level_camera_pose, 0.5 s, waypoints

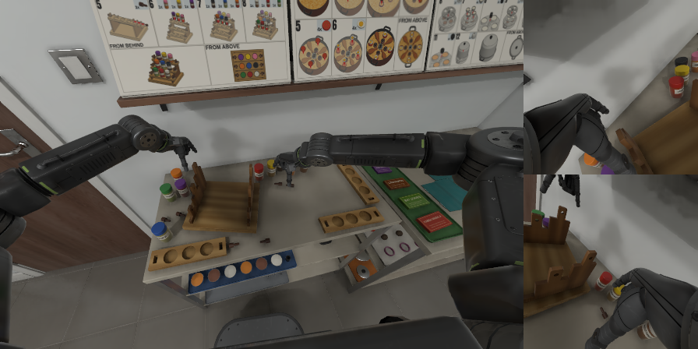R 71 452 426, -15 99 -4, -47 -4 88, 61, tips 13 -11 103, 13 89 104, 6 36 62, -9 34 56, -18 33 50. L -252 416 466, 20 98 -1, -5 0 -100, 60, tips 12 11 103, 12 -87 104, 5 -37 63, -8 -34 56, -18 -33 50. Base. Camera 618, 0 73 68, 100 0 0
R518613357485599496453496588061t500500500i500500500m500500500r500500500l500500500 L437604367520598499495500400060t500500500i500500500m500500500r500500500l500500500 B500500500

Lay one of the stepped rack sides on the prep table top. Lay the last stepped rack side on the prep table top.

R490604365480598501505500600060l500500499 Li500498500r500500499
